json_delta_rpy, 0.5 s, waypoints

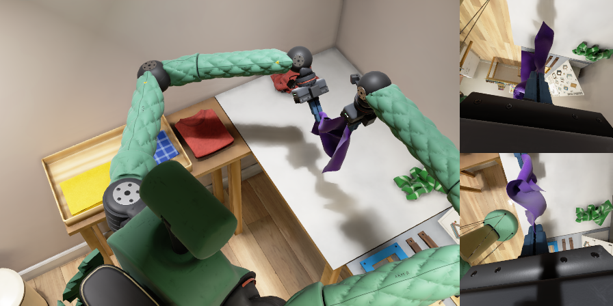R 715 -63 446, 6 16 -98, 94 -35 0, 2. L 766 82 324, -25 -66 -71, 94 -35 0, 2. Base. Camera -187 -426 1620, 41 40 -82, 67 -75 -4

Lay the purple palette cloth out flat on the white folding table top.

{"right": {"position": {"x": 1.5, "y": 1.3, "z": 0.0}, "rotation": {"roll": 0.4, "pitch": -0.1, "yaw": 0.0}, "grip": 0.04}, "left": {"position": {"x": 1.3, "y": -1.5, "z": -2.0}, "rotation": {"roll": 0.3, "pitch": 0.0, "yaw": 0.0}, "grip": 0.00}, "base": {"forward": 0.0, "left": 0.1, "turn_left": 0.0}}
